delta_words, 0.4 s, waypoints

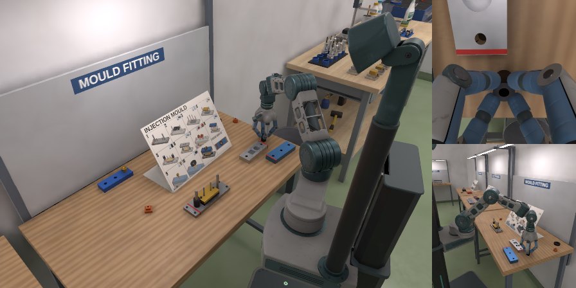R 238 928 1352, 0 100 0, -7 0 100, 20, tips 0 -19 158, 19 0 157, 0 20 158, -21 0 157. Base. Camera 1819, 0 59 81, 100 1 0

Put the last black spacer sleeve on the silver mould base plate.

R left 8 up 55 near 12 close 15t500509496i488500494m500486493r514500493 B500500500
